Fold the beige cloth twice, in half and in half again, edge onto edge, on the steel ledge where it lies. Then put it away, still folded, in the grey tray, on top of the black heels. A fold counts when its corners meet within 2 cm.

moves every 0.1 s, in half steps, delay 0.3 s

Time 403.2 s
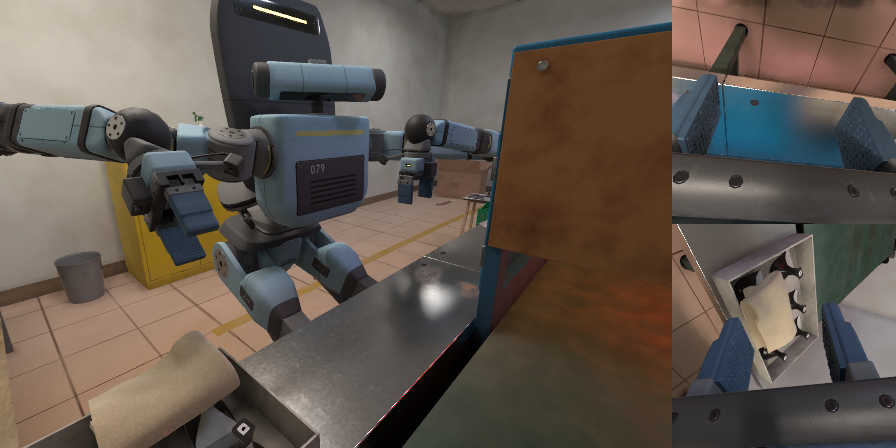C516 R460532341553568450550427453057e345497406 L557545465500600500569500573094e636514524

done
